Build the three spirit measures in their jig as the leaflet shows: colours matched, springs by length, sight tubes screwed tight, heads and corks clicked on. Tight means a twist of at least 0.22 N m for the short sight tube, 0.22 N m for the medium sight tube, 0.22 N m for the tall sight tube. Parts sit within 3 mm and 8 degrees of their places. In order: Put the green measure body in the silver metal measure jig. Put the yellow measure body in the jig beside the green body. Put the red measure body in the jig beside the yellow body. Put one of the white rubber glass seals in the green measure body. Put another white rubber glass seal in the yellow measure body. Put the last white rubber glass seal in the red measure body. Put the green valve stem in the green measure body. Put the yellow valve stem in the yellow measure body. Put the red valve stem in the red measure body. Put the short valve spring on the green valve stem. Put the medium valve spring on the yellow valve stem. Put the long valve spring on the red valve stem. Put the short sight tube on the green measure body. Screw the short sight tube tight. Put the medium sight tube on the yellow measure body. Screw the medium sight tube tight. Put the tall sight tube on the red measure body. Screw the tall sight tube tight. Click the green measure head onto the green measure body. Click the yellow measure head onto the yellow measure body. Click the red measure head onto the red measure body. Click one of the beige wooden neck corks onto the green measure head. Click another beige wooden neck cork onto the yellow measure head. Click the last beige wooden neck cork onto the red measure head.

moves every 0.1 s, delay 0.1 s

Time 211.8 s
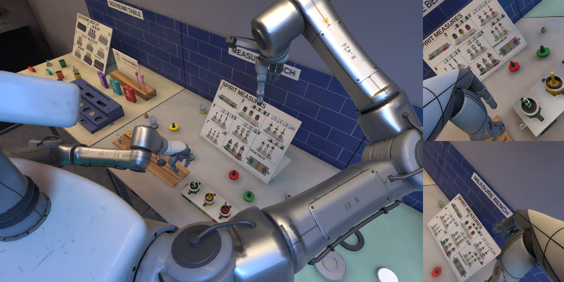C546 R538597398500600500536500593104t509490633i525612635m507613635r489613631e585581318 L472691404502600496422499437015t515471635i517428636m507453580r489456571e366656388

L452499534e455476498
L452499534e458474497
L452499534501500501500e461473496
L452499533e464473495
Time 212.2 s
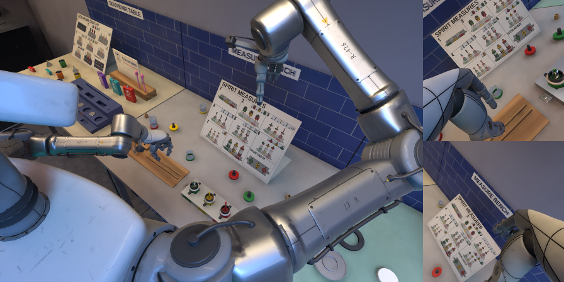C546 R538597398500600500536500593104t509490633i525612635m507613635r489613631e585581318 L452691419501600497422499437015t515471635i517428636m507453580r489456571e346646387

L451499533e466472494
L451499533501500500500e470471494
L452499533
L452499533501499501500
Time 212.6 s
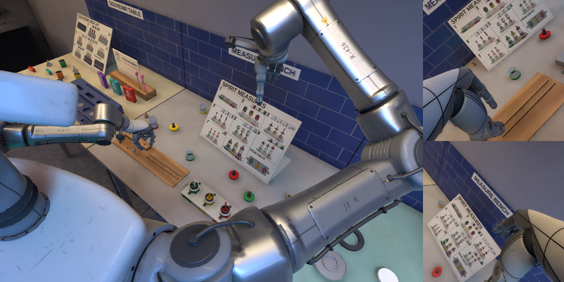C546 R538597399500600500536500593104t509490633i525612635m507613635r489613631e585581318 L432691433500600498422499438015t515471635i517428636m507453580r489456571e332634384

L456503531501499501500
L463512526
L475520517501500500500
L488524507
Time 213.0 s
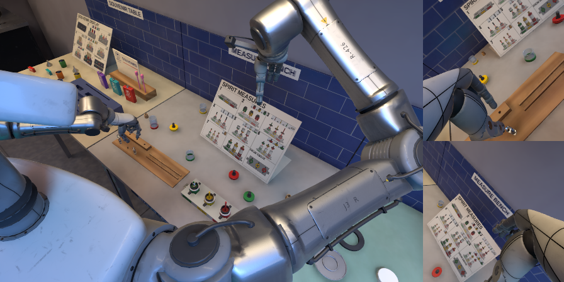C546 R538597399500600500536500593104t509490633i525612635m507613635r489613631e585581318 L415694445500600499422499437015t515471635i517428636m507453580r489456571e324625382

L497519500
L500509498
hold
hold
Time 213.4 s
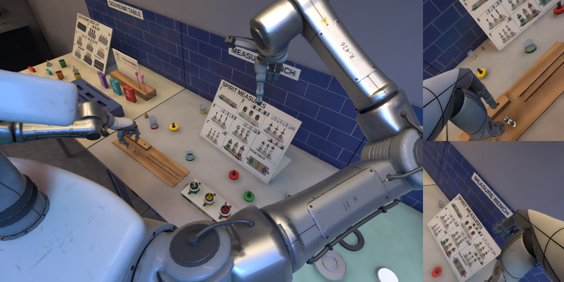C546 R538597399500600500536500593104t509490633i525612635m507613635r489613631e585581318 L414701447500600500422500437015t515471635i517428636m507453580r489456571e324628381

hold
hold
L501499499
hold
L501499499
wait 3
L501507497
L501516497
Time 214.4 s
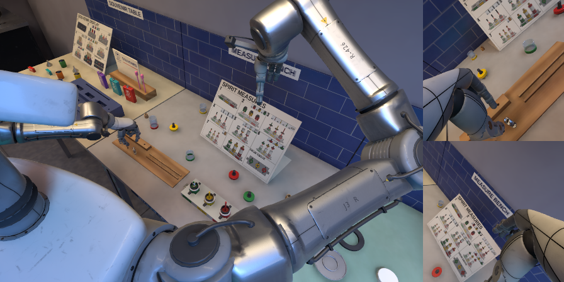C546 R538597399500600500536500593104t509490633i525612635m507613635r489613631e585581318 L414701447500600500422500437015t515471635i517428636m507453580r489456571e324629381

L501521497
L501521498
L500519498
L500516498
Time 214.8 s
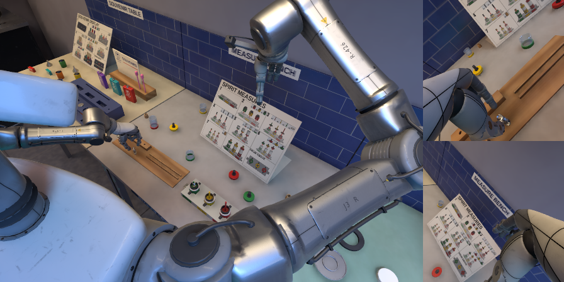C546 R538597399500600500536500593104t509490633i525612635m507613635r489613631e585581318 L414708446500600500422500437015t515471635i517428636m507453580r489456571e326634380

L500509498
hold
L500499499
hold
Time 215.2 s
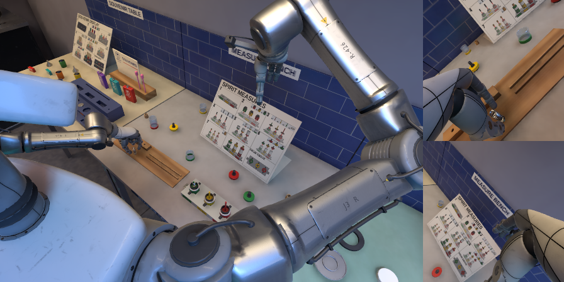C546 R538597399500600500536500593104t509490633i525612635m507613635r489613631e585581318 L414713446500600500422500437015t515471635i517428636m507453580r489456571e327637379

Lt501496500i500503500
Lt501493500i500506500
Lt501493500i500506500
Lt501494500i500507500
Lt501494500i501507500
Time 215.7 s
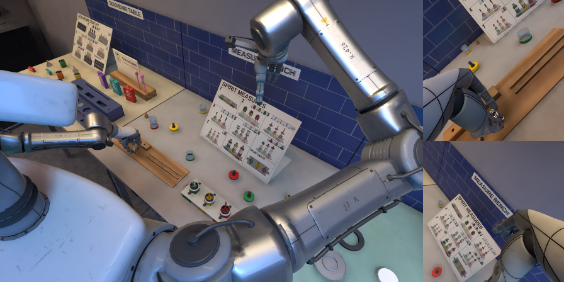C546 R538597399500600500536500593104t509490633i525612635m507613635r489613631e585581318 L414713446500600500422500437005t516465635i517434636m507453580r489456571e327637379

Lt501494500i501507500
Lt500497499i500504499
Lt500496498i500505498m500500498r500500498
Li501504498m500500497
